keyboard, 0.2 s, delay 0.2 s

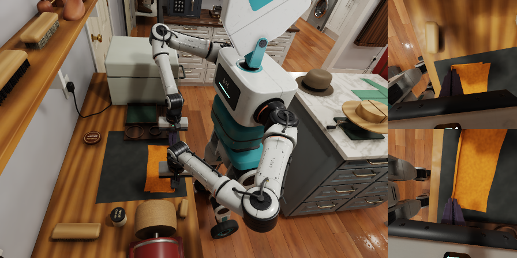R -18 812 677, 1 100 -10, -99 0 -10, 3. L 7 809 463, -1 99 10, -99 0 -11, 2. Base. Camera 830, 8 71 70, 99 -11 0

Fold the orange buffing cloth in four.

R> z6 L> z3
